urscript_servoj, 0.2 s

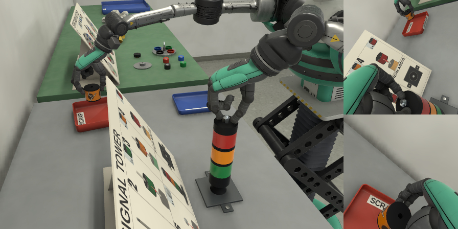R joints 100 7 -101 32 -93 52 -157, 750 -93 109, -1 -1 -100, 99 11 -1, 43, tips 16 17 124, 24 75 125, 7 75 125, -10 43 56, -22 42 51. L joints 140 91 -115 122 99 -68 -1, 433 299 214, 1 0 -100, -84 55 -1, 7, tips 15 -31 123, 16 -62 124, 7 -43 73, -10 -40 65, -21 -39 59. Torso joints 243. Base. Camera 614 761 518, -13 -84 -53, -99 15 -1
servoj([1.7453, 0.1178, -1.7714, 0.5555, -1.6246, 0.9131, -2.7357]) # right
rq_move(141) # right
set_thumb([0.016, 0.017, 0.124]) # right
set_index([0.024, 0.075, 0.125]) # right
set_middle([0.007, 0.075, 0.125]) # right
set_ring([-0.010, 0.043, 0.056]) # right
set_little([-0.022, 0.042, 0.051]) # right
servoj([2.4483, 1.5879, -2.0110, 2.1319, 1.7310, -1.1875, -0.0123]) # left
rq_move(237) # left
set_thumb([0.015, -0.031, 0.123]) # left
set_index([0.016, -0.062, 0.124]) # left
set_middle([0.007, -0.043, 0.073]) # left
set_ring([-0.010, -0.040, 0.065]) # left
set_little([-0.021, -0.039, 0.059]) # left
set_torso([0.243])
set_base([0.000, 0.000, 0.0000])

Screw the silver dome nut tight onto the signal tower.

rq_move(181) # right
set_thumb([0.015, 0.032, 0.121]) # right
set_index([0.023, 0.069, 0.124]) # right
set_middle([0.006, 0.067, 0.123]) # right
servoj([2.4473, 1.5876, -2.0102, 2.1299, 1.7354, -1.1880, -0.0176]) # left
rq_move(255) # left
set_thumb([0.017, -0.041, 0.121]) # left
set_index([0.017, -0.054, 0.122]) # left
set_middle([0.007, -0.043, 0.070]) # left
set_ring([-0.010, -0.040, 0.062]) # left
set_little([-0.020, -0.039, 0.057]) # left
set_base([0.000, 0.000, -0.0003])
